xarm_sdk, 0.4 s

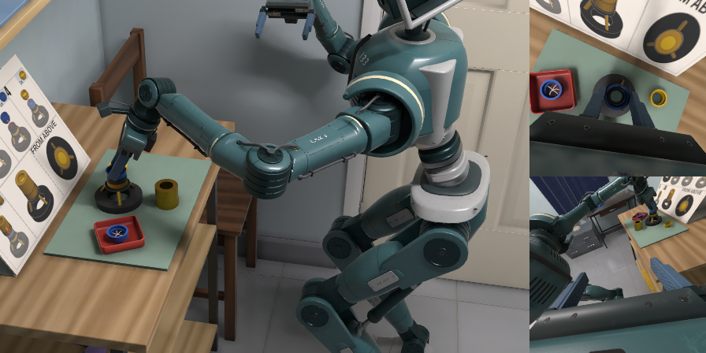R 362 -96 223, -8 92 -38, 99 4 -11, 110. L 570 416 94, 44 16 -88, 34 -94 0, 42. Base. Camera -174 1726 1090, 25 -79 -56, -95 -31 2
right.set_servo_cartesian([361.8, -95.8, 223.1, -163.5, -66.5, 76.9])
right.set_gripper_position(850)
left.set_servo_cartesian([570.5, 416.4, 94.2, 179.9, -27.9, 19.7])
left.set_gripper_position(326)
base.move(0.0, 0.0, 0.0)

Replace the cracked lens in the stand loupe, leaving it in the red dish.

left.set_servo_cartesian([570.5, 416.4, 92.2, 179.9, -27.9, 19.7])
left.set_gripper_position(450)
base.move(-0.1, 0.0, 0.0)
